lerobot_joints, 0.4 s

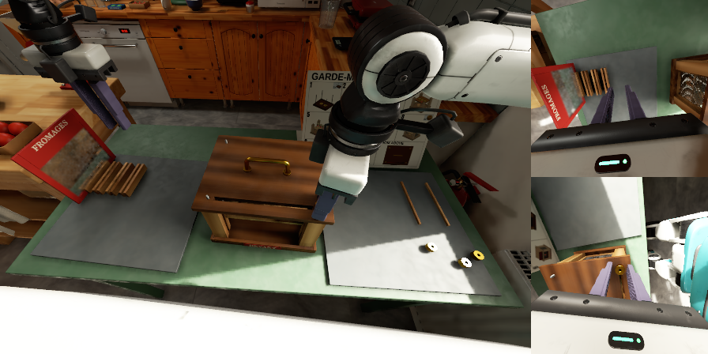R joints 99 30 -87 121 101 -93 17, 341 -82 210, 0 0 -100, -96 28 0, 34. L joints 119 57 -116 80 -75 91 19, 506 411 237, 1 0 -100, -1 -100 0, 27. Torso joints 401. Base. Head 6 53. Camera 144 7 542, 60 6 -80, 10 -99 0
{"right_j1.pos": 99.0, "right_j2.pos": 30.5, "right_j3.pos": -86.6, "right_j4.pos": 120.5, "right_j5.pos": 100.7, "right_j6.pos": -92.9, "right_j7.pos": 16.7, "right_grip.pos": 27, "left_j1.pos": 118.5, "left_j2.pos": 57.1, "left_j3.pos": -116.4, "left_j4.pos": 79.6, "left_j5.pos": -74.8, "left_j6.pos": 90.6, "left_j7.pos": 18.6, "left_grip.pos": 21, "t1.pos": 401.3, "forward.pos": 0.0, "left.pos": 0.0, "turn_left.pos": 0.0, "pan.pos": 5.7, "tilt.pos": 52.7}

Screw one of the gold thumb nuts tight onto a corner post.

{"right_j1.pos": 96.3, "right_j2.pos": 30.3, "right_j3.pos": -84.8, "right_j4.pos": 120.6, "right_j5.pos": 99.0, "right_j6.pos": -94.5, "right_j7.pos": -33.0, "right_grip.pos": 27, "left_j1.pos": 118.2, "left_j2.pos": 57.3, "left_j3.pos": -116.5, "left_j4.pos": 79.9, "left_j5.pos": -75.0, "left_j6.pos": 90.0, "left_j7.pos": 18.7, "left_grip.pos": 21, "t1.pos": 405.4, "forward.pos": 0.0, "left.pos": 0.0, "turn_left.pos": 0.0, "pan.pos": 5.7, "tilt.pos": 52.7}
